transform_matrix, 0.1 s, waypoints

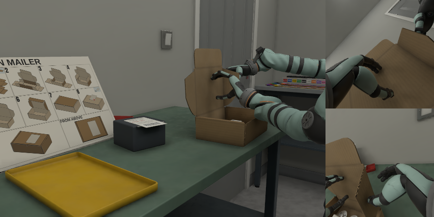R 553 -206 170, 2 86 -50, 100 -2 0, 51, tips 11 10 105, 18 73 105, 4 73 105. L 540 -83 157, 96 -15 -24, -24 3 -97, 56, tips 13 -5 105, 18 -73 105, 3 -73 105. Base. Camera 97 916 276, 55 -82 -18, -83 -56 0
right matrix: 0.006 1.000 0.017 0.553 0.505 -0.018 0.863 -0.206 0.863 0.004 -0.505 0.170; gripper: 0.051; thumb: 0.011 0.010 0.105; index: 0.018 0.073 0.105; middle: 0.004 0.073 0.105
left matrix: -0.152 -0.239 0.959 0.540 -0.988 0.030 -0.149 -0.083 0.007 -0.971 -0.241 0.157; gripper: 0.056; thumb: 0.013 -0.005 0.105; index: 0.018 -0.073 0.105; middle: 0.003 -0.073 0.105
base: 0.000 0.000 0.000

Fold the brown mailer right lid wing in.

right matrix: 0.006 1.000 0.012 0.553 0.501 -0.013 0.865 -0.160 0.866 0.001 -0.501 0.168; gripper: 0.057; thumb: 0.013 0.003 0.105; index: 0.018 0.072 0.105
left matrix: -0.147 -0.245 0.958 0.541 -0.989 0.034 -0.143 -0.083 0.003 -0.969 -0.247 0.157; index: 0.018 -0.074 0.105
